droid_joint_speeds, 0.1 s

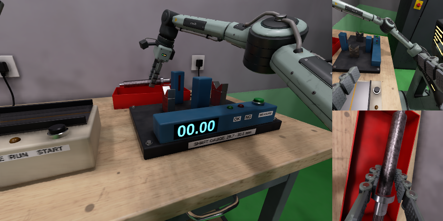R joints 119 20 -111 39 -59 79 -69, 787 -189 68, 38 23 -89, 92 -12 37, 29. L joints 90 45 -30 90 -39 90 1, 429 120 265, -16 -93 -32, -92 2 40, 116. Torso joints 205. Camera 157 -31 175, 88 -31 -36, -33 -94 0

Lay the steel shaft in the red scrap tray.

[-0.16, 0.06, -0.01, 0.13, -0.01, -0.05, 0.06, 1.00, 0.00, 0.00, 0.00, 0.01, 0.00, 0.00, 0.00, 0.00, 0.000]
